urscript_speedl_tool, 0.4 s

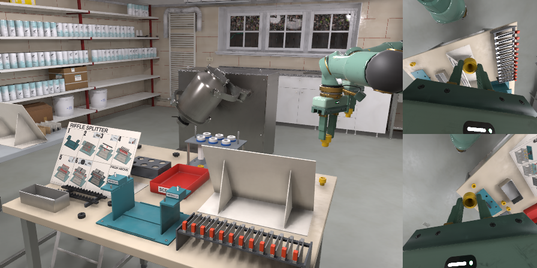R 624 286 1417, 0 100 0, -83 0 -56, 31. L 391 289 1022, 0 100 0, -83 0 -56, 30. Base. Camera 663, 0 27 96, 100 -1 0

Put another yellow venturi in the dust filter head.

speedl(in_tool([0.000, 0.000, 0.000, 0.00, 0.00, 0.00]), a=5) # right
rq_move(193) # right
speedl(in_tool([0.000, 0.000, 0.000, 0.00, 0.00, 0.00]), a=5) # left
rq_move(194) # left
set_base([0.009, -0.261, 0.236])
